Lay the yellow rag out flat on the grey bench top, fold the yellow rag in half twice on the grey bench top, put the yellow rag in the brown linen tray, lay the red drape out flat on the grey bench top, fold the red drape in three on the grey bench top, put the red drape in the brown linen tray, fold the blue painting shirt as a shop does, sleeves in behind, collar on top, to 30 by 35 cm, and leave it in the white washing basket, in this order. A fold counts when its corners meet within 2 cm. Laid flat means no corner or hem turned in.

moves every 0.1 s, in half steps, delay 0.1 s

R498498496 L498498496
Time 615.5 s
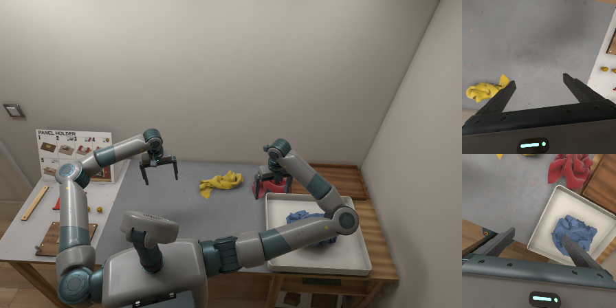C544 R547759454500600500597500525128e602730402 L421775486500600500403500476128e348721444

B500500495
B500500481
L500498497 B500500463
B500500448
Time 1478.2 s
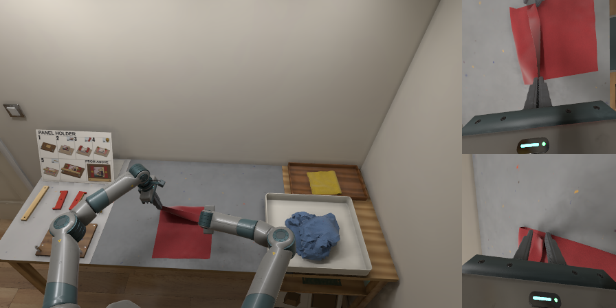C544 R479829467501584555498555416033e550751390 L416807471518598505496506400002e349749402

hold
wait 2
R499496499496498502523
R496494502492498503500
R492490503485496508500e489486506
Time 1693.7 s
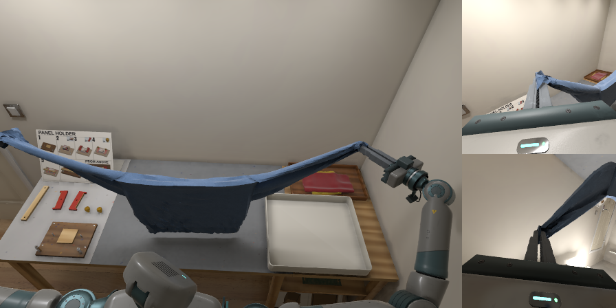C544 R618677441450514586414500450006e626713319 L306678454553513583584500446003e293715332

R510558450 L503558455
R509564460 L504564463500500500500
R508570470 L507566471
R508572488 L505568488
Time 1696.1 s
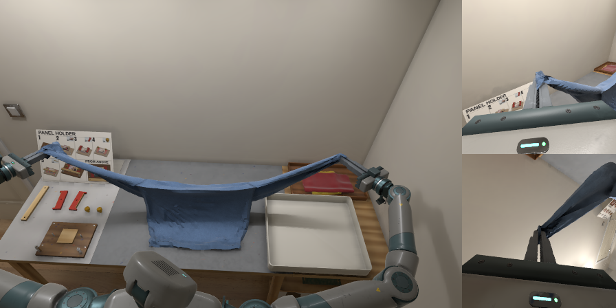C544 R622725476451514586413500451006e623721339 L310726489553513584584500446003e297724350

hold
hold
hold
hold
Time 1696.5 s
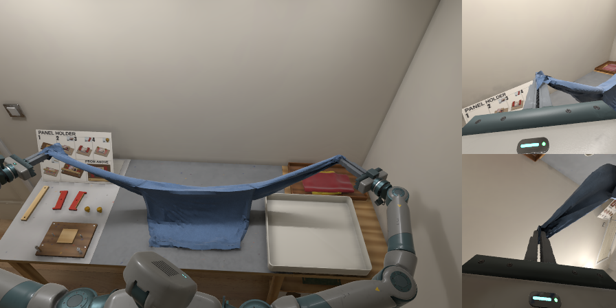C544 R622727476451514586413500451006e623721339 L310727489553513584584500446003e297724350

hold
hold
hold
hold
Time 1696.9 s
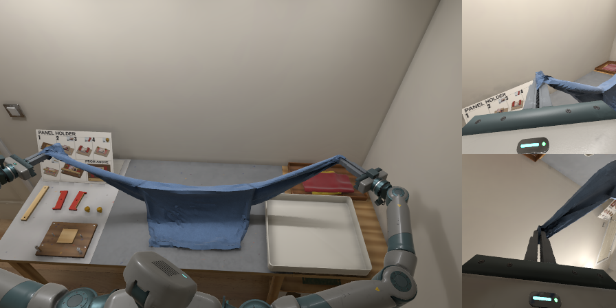C544 R622727476451514586413500451006e623721339 L310727489553513584584500446003e297724351

hold
hold
hold
hold
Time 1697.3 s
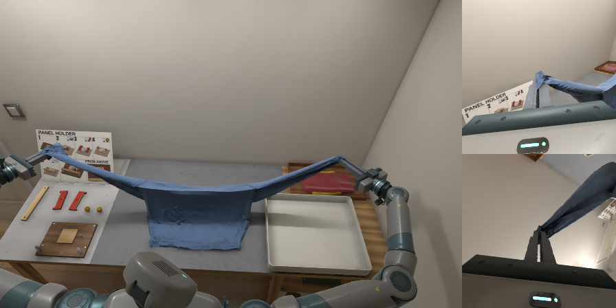C544 R622727476451514586413500451006e623721339 L310727489553513584584500446003e297724351

hold
hold
hold
hold
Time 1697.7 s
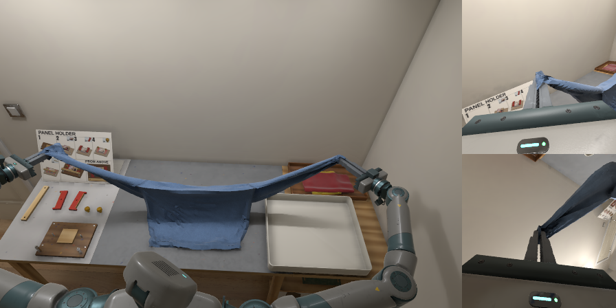C544 R622727476451514586413500451006e623721339 L310727489553513584584500446003e297724351

hold
hold
hold
hold
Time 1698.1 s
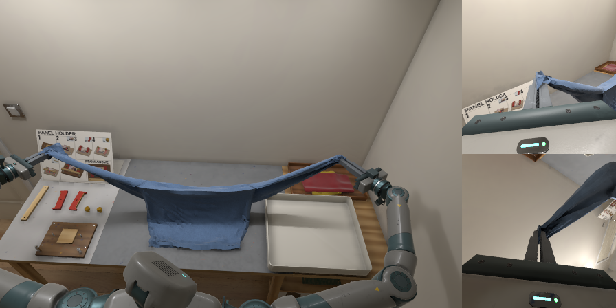C544 R622727476451514586413500451006e623721339 L310727489553513584584500446003e297724351

hold
hold
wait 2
R500504492 L498506490
R499512483501500501500 L496514480
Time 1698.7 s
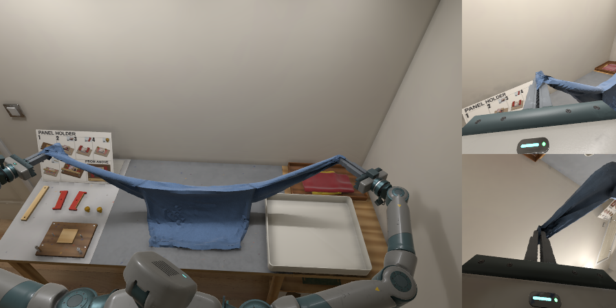C544 R622727476451514586413500451006e623721339 L310727489553513584584500446003e297724351

R499524472 L494524468500498500500
R498534463 L494530459
R496542456 L496534453
R495544455 L498538452
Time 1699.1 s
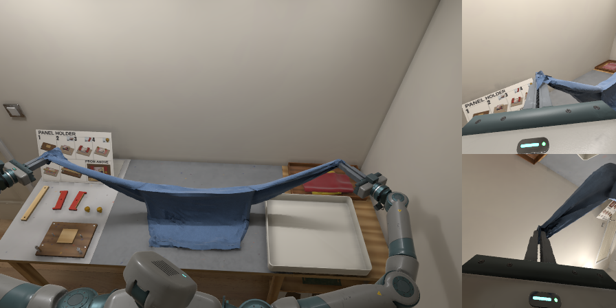C544 R622732471451514586413500451006e624723334 L309732484552513584585500447003e295724344

R495544455 L501542452
R495544455 L501542452
R494542454 L499544450
R493542451 L499544450
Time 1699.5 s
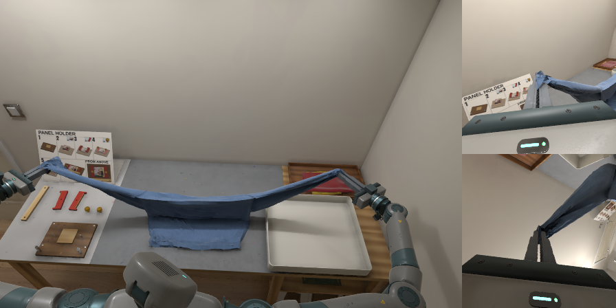C544 R621740464451514586413500451006e625724326 L309739476552513584585500447003e293722337

R493542451 L499544450
R495542452 L502546450
R494542454 L503546452
R494542454 L505548453
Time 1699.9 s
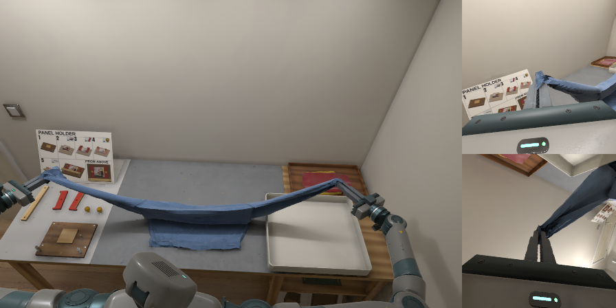C544 R620747457451514586413500451006e626723319 L310747469552514584585500447003e293720331

R494544454 L503548455
R494544456 L503546455e497496476
R495536463 L501536463
R497526473 L500526473
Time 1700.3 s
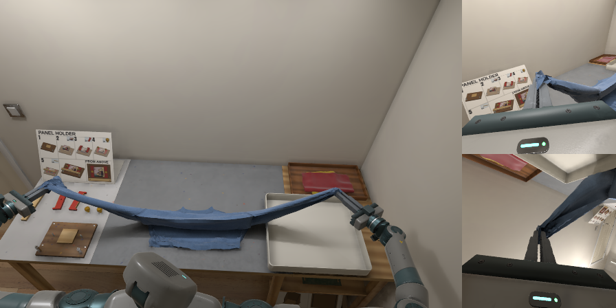C544 R619754450451514586413500451006e626723314 L310754462552513584585500447003e292718326

L499514483
hold
hold
hold
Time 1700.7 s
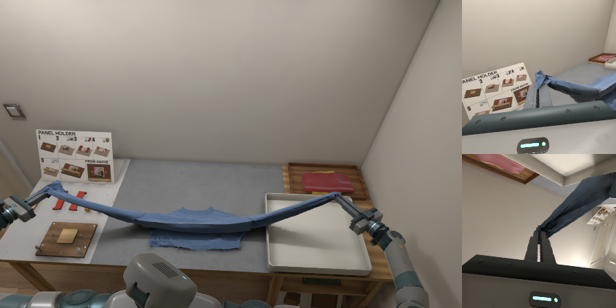C544 R618756449451514586413500451006e626723313 L310757460552514584585500447003e292718325

hold
hold
hold
R500498497
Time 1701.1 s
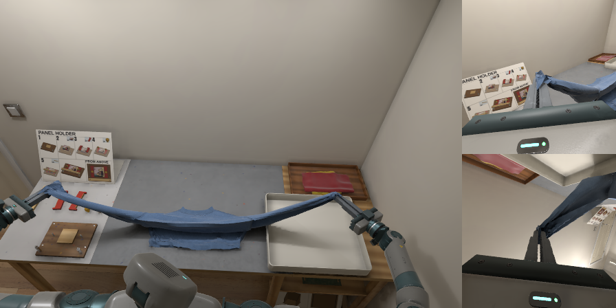C544 R618756449451514586413500451006e626723313 L310756460552514584585500447003e292718325

hold
hold
hold
hold
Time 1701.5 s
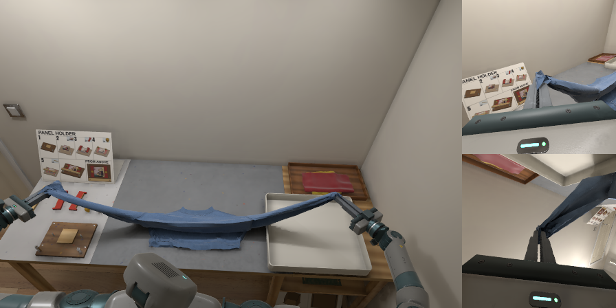C544 R618756449451514586413500451006e626723313 L310756460552514584585500447003e292718325

hold
hold
hold
hold
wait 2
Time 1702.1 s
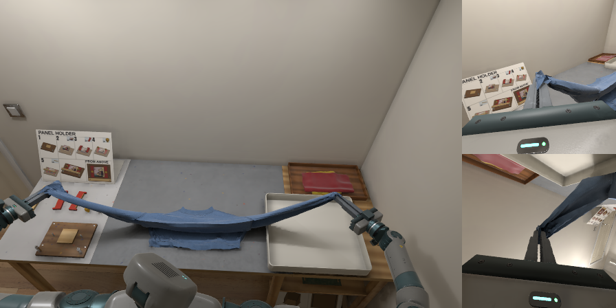C544 R618756449451514586413500451006e626723313 L310756460552514584585500447003e292718325

hold
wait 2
R486496498496498499500 L510496498493502502500
R469496499489494498500 L522496496486504504500
R439496499478490494500 L541498494478508507500
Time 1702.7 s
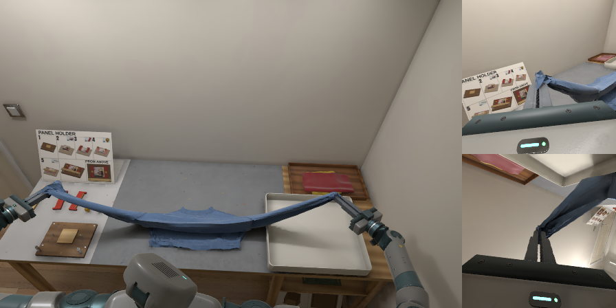C544 R617756449451515586413499450006e626723313 L311756460553515583584500446003e292718325

R416496497471488493500 L555502493471510508500
R402496498466488490500 L563506493467512510500
R398494496466488490500 L566508493464514510500
R399494495466488490500 L569508492464514510500
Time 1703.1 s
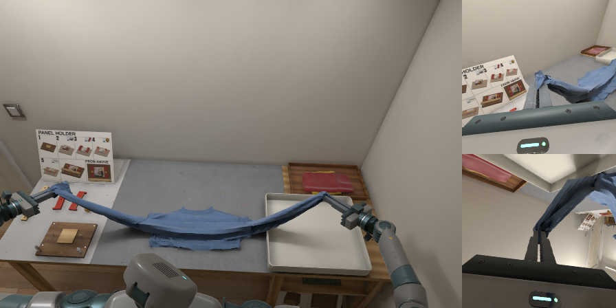C544 R602756449446532577417494444006e626721313 L321757459557533575581494441003e292717326

R399498492466488490500e499496531 L569510492467512510500
R399500489467490492500 L572514489467510510500
R400502488468490490500 L570518485469510510500
R403510485470492492500 L568526481469510510500
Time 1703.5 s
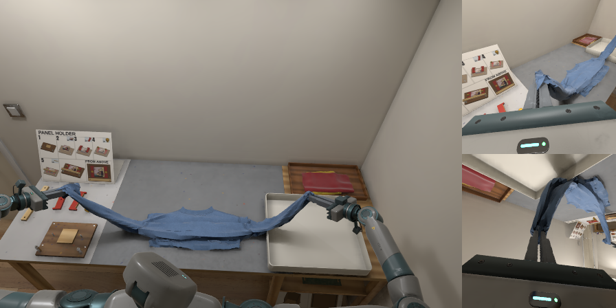C544 R585756448443549566420487441006e626721318 L333759458559549563577487438003e293718330

R404516483473492491500 L566530481472510510500
R404526481473492491500e495500547 L564536477472508510500e503522527
R404532478474492490500 L565540473474508511500
R405538476474494490500 L565544470474508511500
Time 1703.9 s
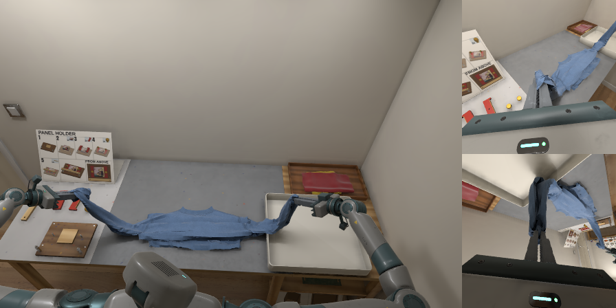C544 R572759446443560557422482440006e626722323 L342764455559560553575482437003e293721334

R407542475475494488500 L565548467475508510500
R409544472475494488500 L561552466475508510500e506522538
R412548472475494488500e489502563 L556556465475508513500
R418556471475494488500 L554560465475510513500e509520543
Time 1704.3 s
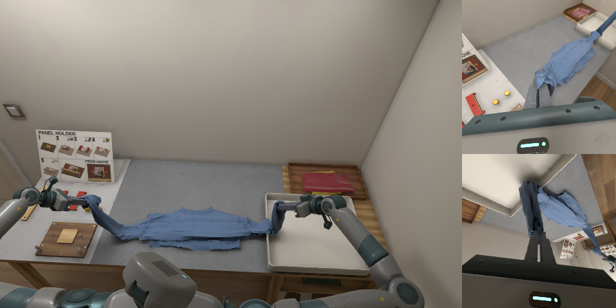C544 R557766442446570546423479440006e624722331 L353773450557571541574477436003e294724339

R426562471475494488500 L549564464477510514500
R435570468477494490500 L545566462478508512500
R440574465480494490500 L539568460479508514500
R446580462480494490500 L535570459481506512500
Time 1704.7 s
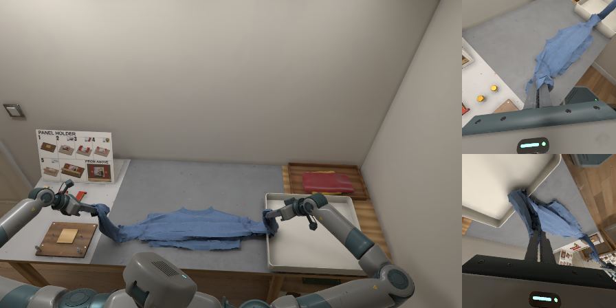C544 R543778437449580532423475441006e622723342 L361785444553580528572474436003e296728346

R449582461483494490500 L531572460484506512500
R453586463483494490500 L525576461484506512500
R459588465484496491500 L521578462486506512500
R463590466485496489500e481522545 L518578465486504512500
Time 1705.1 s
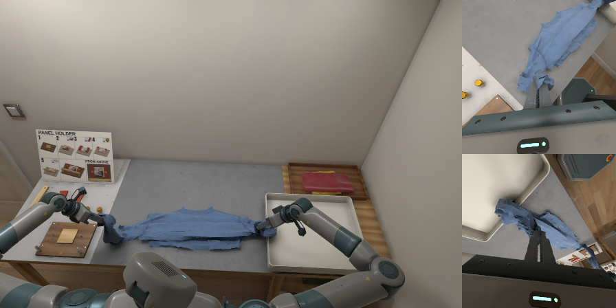C544 R535792432453586523423474441006e619727349 L365797438548586518572474436003e297731349

R466592466485498489500 L518580468486504512500
R470594470488498489500 L517582472489502512500
R475598474488498489500 L516582477489502512500
R482600478491498489500 L513584480492502512500
